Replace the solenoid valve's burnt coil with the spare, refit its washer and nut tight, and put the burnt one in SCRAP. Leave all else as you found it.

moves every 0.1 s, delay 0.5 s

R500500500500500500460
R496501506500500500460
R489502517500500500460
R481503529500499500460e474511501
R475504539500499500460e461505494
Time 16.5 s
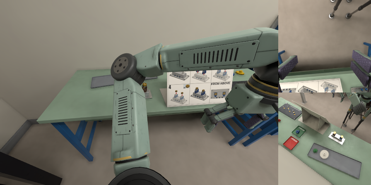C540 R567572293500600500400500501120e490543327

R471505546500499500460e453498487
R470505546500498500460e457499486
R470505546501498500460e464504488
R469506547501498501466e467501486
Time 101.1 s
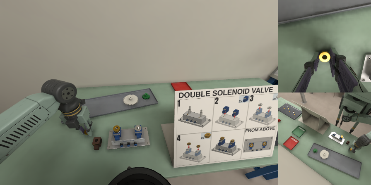C540 R436612312500600500600500509025e413564225

R547486496500494500500e505481512
R550493496500493499500e499494520
R550498497500493499500e497497526
R551501497500493499500e497499532
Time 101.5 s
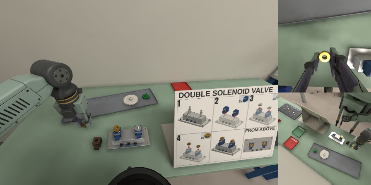C540 R442593312500600501599500516025e416551228

R551501496500494499500e500495534
R551501496499494499500e501495540
R550500496499495499500e503497546
R547501497500496499500e505498546
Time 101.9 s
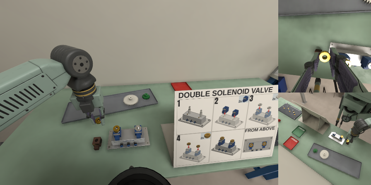C540 R460587310499600501597501524025e417546233

R536505497500497499500e504502539
R521509498500498499500e501509528
R510507500e498510515
hold
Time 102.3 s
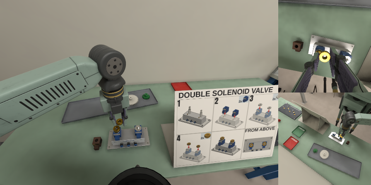C540 R482587309499600500594501533025e417543248

R500500500
hold
hold
R500502500
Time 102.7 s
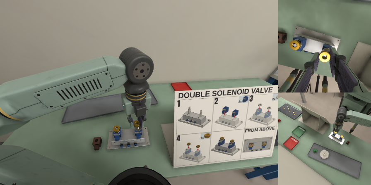C540 R497590307500600500593500538025e419544266

R500503500
R500505500
R500505500
R500505500
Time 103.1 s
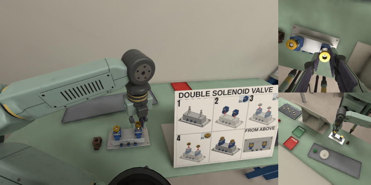C540 R498590307500600500593500538025e419545266

R500505500
R500504500
hold
hold
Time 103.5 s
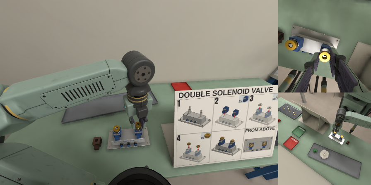C540 R498591307500600500593500538025e419545266

R500502500500514500500
R500502500500529500500
R500502500500542500500
R500502500500551500500e498516513
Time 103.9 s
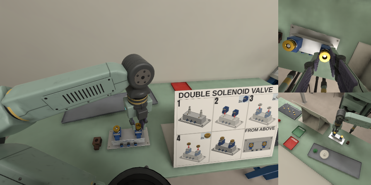C540 R498593307500600500593500538025e418546266

R500502500500555500500e500502501
R500502500500556500500e500500499
R500502500500557500500e500502501
R500502500500557500500e500500500
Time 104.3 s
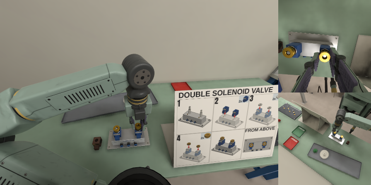C540 R498593307500600500600500501025e417553272

R501502500500558500500e500501501
R501502500500556500500e501500501
R501502500500556500500e501498499
R501502500500555500500e501501502
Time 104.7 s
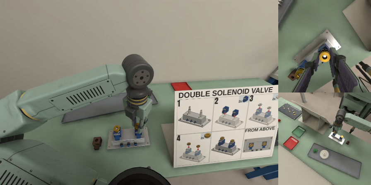C540 R498593307500600500570500428025e417554272

R501502500500557500500e500502502
R501502500500556500500e500502502
R501502500500557500500e500502502
R500502500500556500500e500501500
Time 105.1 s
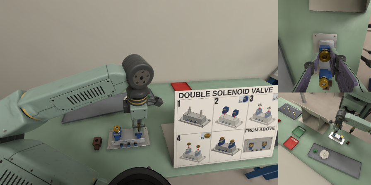C540 R498593308500600500493500400025e417553272

R500502499500556500500e501501501
R500502499500556500500e500500499
R500502500500556500500e501497498
R500502500500557500500e501504504
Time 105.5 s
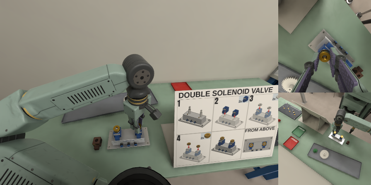C540 R498593308500600500421500439025e417554273

R500502499500556500500e500508506
R500502499500554500500e500516512
R500502499500546501500
R500502500500531500515
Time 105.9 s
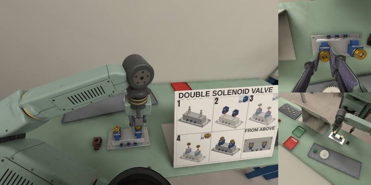C540 R498593308500600500400500507025e417554273

R500502500500504500508e500502501
R500502500500479500500e499483486
R500500500500460500500
R500499500500449500500e502466473
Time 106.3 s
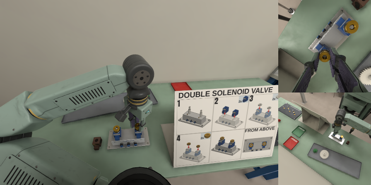C540 R498593307500600500435500576025e417557275

R500499500500446500500
R500499500500444500500e504472476
R500500500500444499500e502489489
R499500500500444499500e501496494
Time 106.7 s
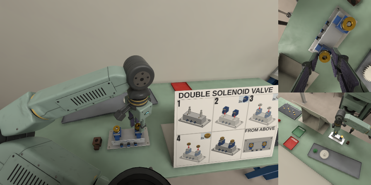C540 R498594307500600500430500572033e417559276

R500500500500444500500e499499498
R500500500500444500500e500501501
R500500500500445500500e499501499
R500500500500445500500e500499498
